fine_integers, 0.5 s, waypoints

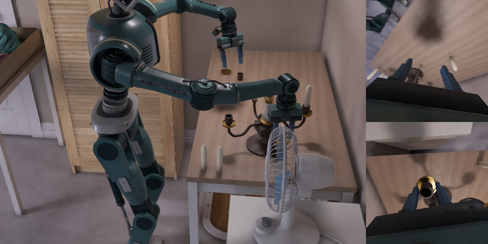R 625 -207 977, 0 0 -100, -99 -11 0, 42. L 451 254 1042, 13 -22 -97, 85 53 0, 72. Base. Camera 398 -1610 1940, -8 84 -54, 100 7 -3
62480,-20672,97690,-23428,20909,-55,4162,45114,25411,104248,14099,25449,-1915,7206,0,0,0

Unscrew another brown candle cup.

62538,-20689,97626,-13415,28466,8,4162,45112,25409,104249,14099,25449,-1915,7206,11,8,-1
